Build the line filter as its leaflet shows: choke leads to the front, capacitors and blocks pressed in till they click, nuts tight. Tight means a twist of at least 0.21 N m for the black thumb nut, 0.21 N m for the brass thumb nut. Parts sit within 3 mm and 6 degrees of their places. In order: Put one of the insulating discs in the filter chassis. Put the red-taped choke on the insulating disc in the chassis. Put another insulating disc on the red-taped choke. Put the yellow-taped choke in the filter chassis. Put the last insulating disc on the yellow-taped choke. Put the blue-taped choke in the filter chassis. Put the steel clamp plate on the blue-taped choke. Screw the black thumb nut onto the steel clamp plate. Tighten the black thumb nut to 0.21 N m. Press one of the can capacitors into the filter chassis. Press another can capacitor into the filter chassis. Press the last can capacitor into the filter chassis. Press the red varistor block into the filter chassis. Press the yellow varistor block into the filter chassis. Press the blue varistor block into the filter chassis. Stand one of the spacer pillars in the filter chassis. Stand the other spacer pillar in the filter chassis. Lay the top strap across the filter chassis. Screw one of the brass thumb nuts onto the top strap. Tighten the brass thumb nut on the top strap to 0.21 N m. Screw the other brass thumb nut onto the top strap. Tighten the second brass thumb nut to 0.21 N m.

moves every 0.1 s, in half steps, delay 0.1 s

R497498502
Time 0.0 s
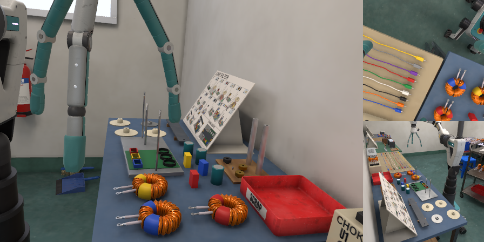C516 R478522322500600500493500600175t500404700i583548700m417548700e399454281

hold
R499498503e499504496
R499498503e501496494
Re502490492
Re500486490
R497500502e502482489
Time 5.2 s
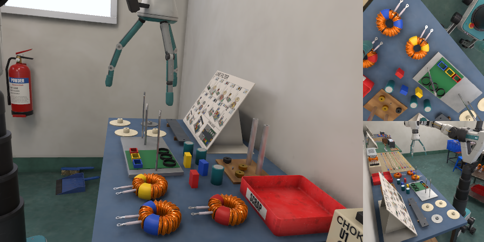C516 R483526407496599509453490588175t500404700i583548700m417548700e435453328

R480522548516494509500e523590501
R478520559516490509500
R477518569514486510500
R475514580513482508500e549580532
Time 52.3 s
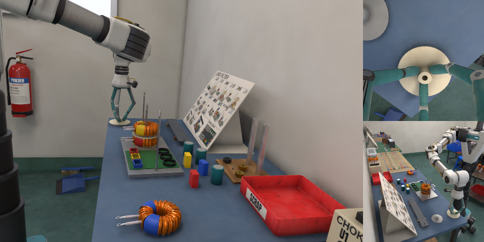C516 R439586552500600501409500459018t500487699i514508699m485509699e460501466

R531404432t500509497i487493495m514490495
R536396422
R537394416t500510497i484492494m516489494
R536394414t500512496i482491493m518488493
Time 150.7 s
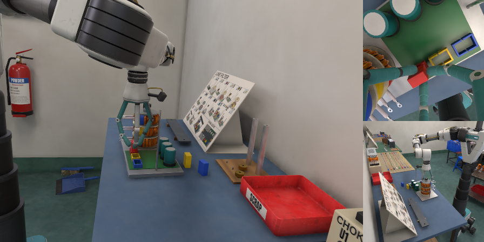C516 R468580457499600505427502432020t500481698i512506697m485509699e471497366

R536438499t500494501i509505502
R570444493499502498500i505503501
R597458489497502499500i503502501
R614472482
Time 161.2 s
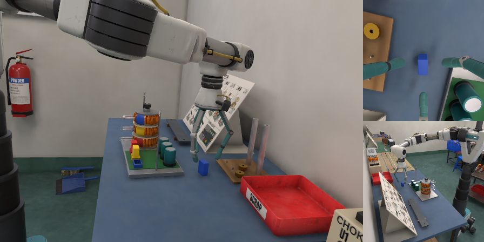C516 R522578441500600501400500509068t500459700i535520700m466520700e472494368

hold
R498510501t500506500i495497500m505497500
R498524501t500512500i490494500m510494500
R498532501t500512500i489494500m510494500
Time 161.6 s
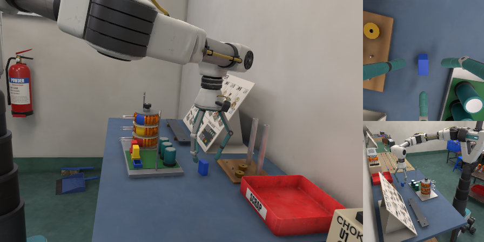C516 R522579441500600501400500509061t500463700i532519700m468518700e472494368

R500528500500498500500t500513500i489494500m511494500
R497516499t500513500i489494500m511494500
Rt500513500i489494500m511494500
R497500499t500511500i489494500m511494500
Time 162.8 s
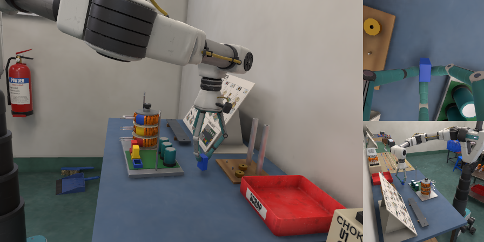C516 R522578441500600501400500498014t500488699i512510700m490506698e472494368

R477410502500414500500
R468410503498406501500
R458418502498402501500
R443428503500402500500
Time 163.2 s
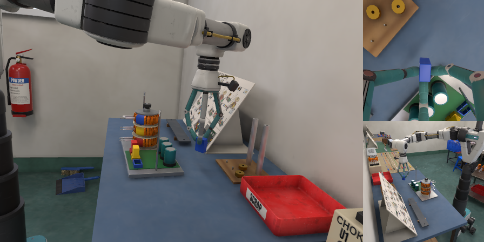C516 R518564441500600501413500451014t500488699i512510700m490506698e472489365

R427438504500402500500i474480487m524487489e489474474
R405448507500402500500e486476469
R388456510498402501500
R379468511498402501500
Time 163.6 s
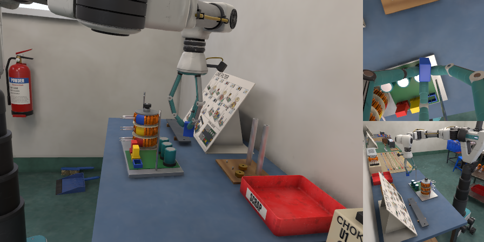C516 R506554442500600501453501412013t500488699i513509700m490507698e470484361

R385478509499404503500
R401492505499404503500
R421506499499404503500i474479486
R437520490501402502500
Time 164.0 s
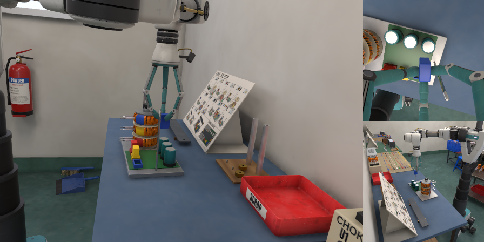C516 R488551443500600500507500400013t500488699i513509700m490507698e468483358

R448532485501402502500
R459544480500402500500i475480487m523487490
R467552477500404500500
R471556476500404500500e478502472
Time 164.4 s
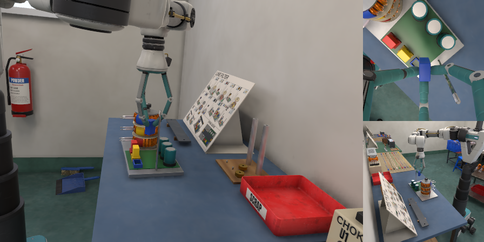C516 R480557440500600500559500419013t500488699i513509700m491507698e466484354

R475556474501406502500
R477558477500414500500
R480558482500428500500
R486554490500452500500
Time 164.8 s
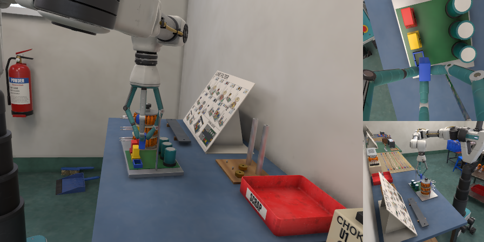C516 R476567436499600500591500460013t500488699i513509700m491507698e462485350

R491546497500474500500
R494530499
R496514501
hold
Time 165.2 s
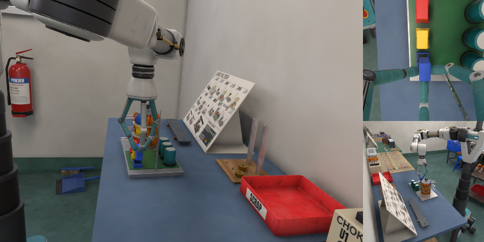C516 R475574435499600499597500475013t500488699i513509700m491506698e462487349

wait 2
R497498502502500499500
R494500502503500498500t501520492i474479486m521488490
R493502500505502497500
R490502500508502497500
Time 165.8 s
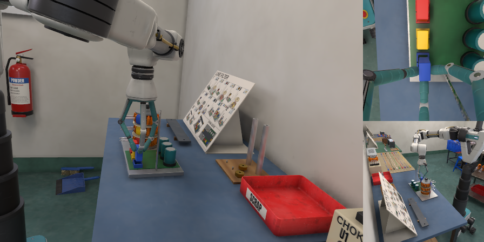C516 R475575435500600500597500475013t500488699i513509700m491506698e461487349

R490504500508502497500
R493506500
R494508499
R496510501
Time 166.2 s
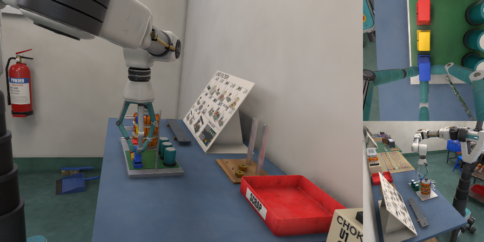C516 R474576435502600504597500474013t500488699i513508700m491506698e459487346

R497510499
R498510501
R496512501
R496512501t501520492m520487491
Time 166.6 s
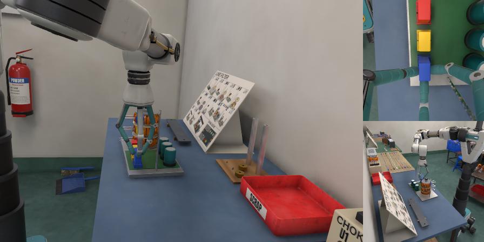C516 R474578435502600505597500474013t500488699i513508700m491506698e459487346

R496512501
R497512499
R496508501
R496506501
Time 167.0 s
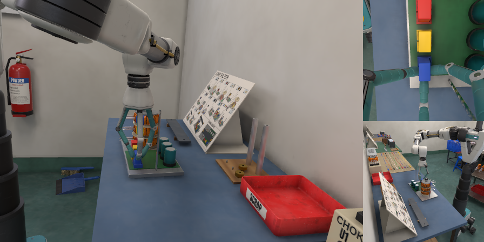C516 R474580435502600505596499474013t500488699i513509700m491506698e459488347

hold
Rt501519493m519488492
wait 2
Rt501510497i486489494m510494496
R496504501t500500499i500500501m501500500
Rt500499500i501500500m499500500
R496500501t500498500i501500500m499500500
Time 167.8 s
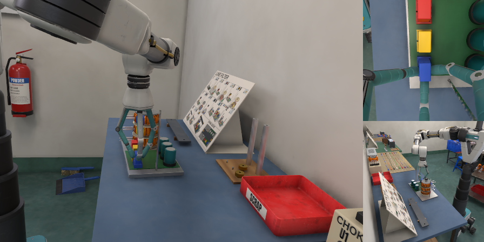C516 R474580435502600505596499474015t500487699i514510700m491507698e459488347

R498484504t500498500i501500499m498501500
R496464512t500497500i502500500m498501500
R497440534t500491500i507503499m491504500
R498422557t500490501i507503500m490505501
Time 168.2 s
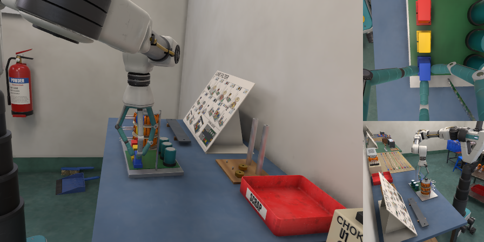C516 R474578436502600505596500474022t500484698i517511700m487509699e459488347

R504408580i504502500m491504501e547490560
R516402589497498499500i501500500m496502500
R543406582t500499500m499500500
R573416566
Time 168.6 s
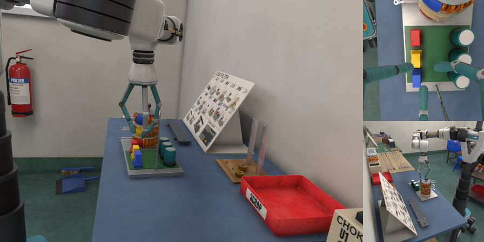C516 R476563449502600504597499474039t500475699i522513700m477513699e466487356

R604434545498498501500
R621452528498496501500
R631466514
R635472509499496498500
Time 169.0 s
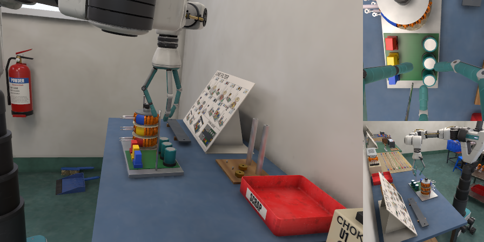C516 R490554456501600503597500476039t500474699i522513699m477513699e473485366

R634474507499496498500
R634472507499494498500
R634470507
R634470507496496498500
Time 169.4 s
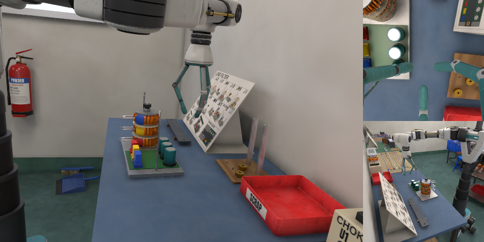C516 R516549457500600502598501479039t500474699i522513699m477513699e477483374

R635466506496496498500
R634466504496496498500
R634466504499496498500
R633474505499494498500
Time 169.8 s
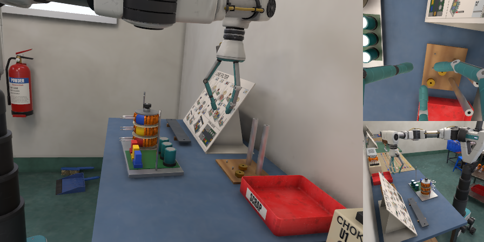C516 R539544458499600501598501481039t500474699i522513699m477513699e481480387

R621486509498490497500
R603500511498486497500
R567518509498486497500
R535530505
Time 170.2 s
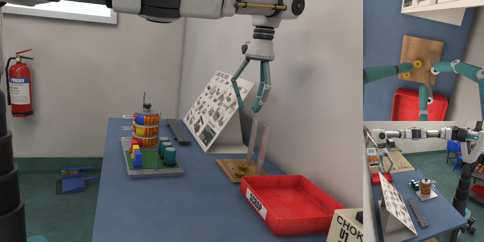C516 R559542459498600500599502486039t500474699i522513699m477513699e484475408

R510528500
R502516499499498496500
hold
hold
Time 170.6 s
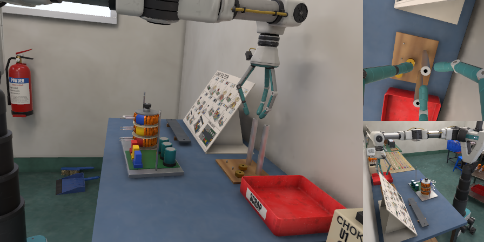C516 R562546459499600500599501489039t500474699i522513699m477513699e484476416

hold
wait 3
R493496500
hold
hold
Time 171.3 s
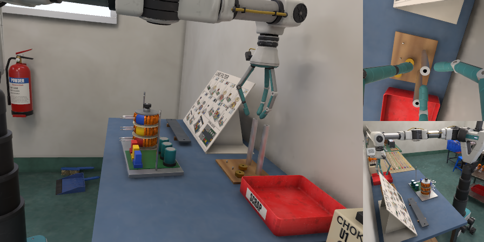C516 R563547459500600500599500490039t500474699i522513699m477513699e484476415

hold
R494510502t500502500i498499500m502499500
R495522503t500505499i494496498m506496498
R496532505t500501500i499499500m502499500
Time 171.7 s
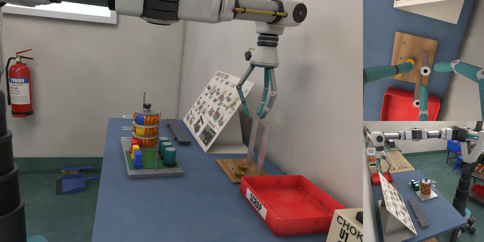C516 R562547459500600500599500490038t500475699i522513699m478513699e484476414

R498532504t500505499i494496499m506496499
R497528502t500499501i502501501m498501501
R496518501
R496508501
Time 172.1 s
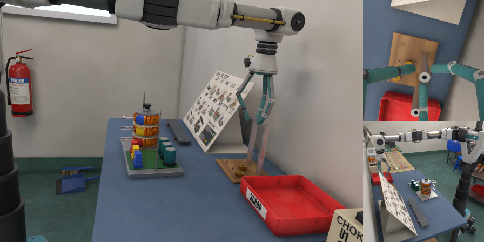C516 R563552460500600500599500490027t500479699i517510699m483510699e483479416

hold
hold
R494498499
hold
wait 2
